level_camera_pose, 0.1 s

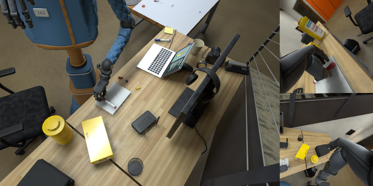R -352 397 538, 0 100 0, 14 0 -99, 96, tips 17 -13 122, 29 106 124, 6 107 125, -18 107 121. L -194 1035 580, 15 97 -17, 58 5 81, 31, tips 17 -23 123, 26 -70 125, 6 -71 124, -13 -40 67. Camera 1083, 5 86 51, 100 -5 0
R412599385500600500514500401096t500500500i500500500m500500500r500500500 L451759395515597483558505581031t500500500i500500500m500500500r500500500

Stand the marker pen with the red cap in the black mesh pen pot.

L451762395515597482558505581031r500500499
